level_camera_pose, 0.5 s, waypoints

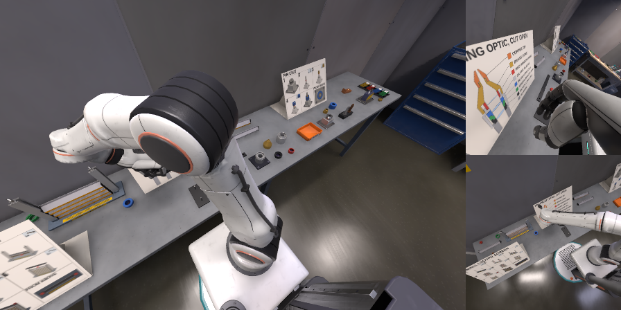R -310 587 369, -5 100 -3, 84 5 54, 25, tips 21 43 177, 34 90 178, 9 89 178, -14 57 94, -30 55 84. Base. Head -34 52. Camera 778, 0 79 62, 100 0 0
R422647342495600497584505554025t500500500i500500500m500500500r500500500l500500500 B500500500 E500500

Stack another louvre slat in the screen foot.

R464650368492600500600508501024
